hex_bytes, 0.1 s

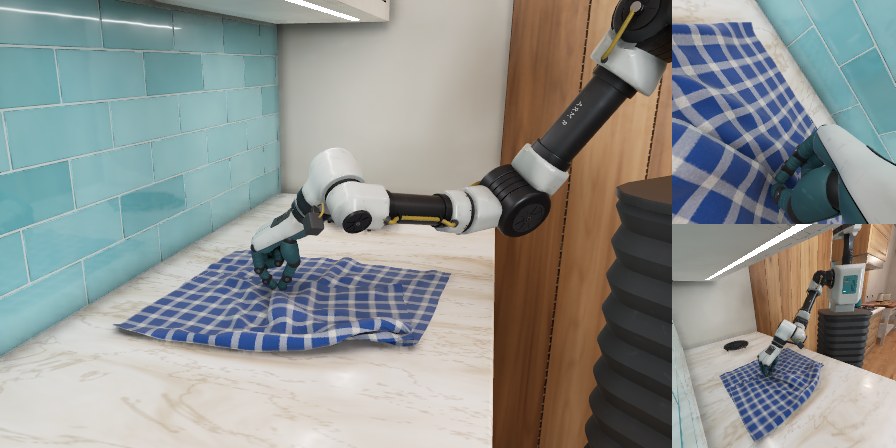R -98 358 888, 3 97 24, -99 0 15, 0, tips 15 41 123, 16 55 124, 7 45 63, -10 43 56, -22 42 51. Camera 376, 0 27 96, 100 0 0

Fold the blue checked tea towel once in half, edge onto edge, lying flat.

7E97FB7E1800800800FFF800800800800800800800800800800800800800800800
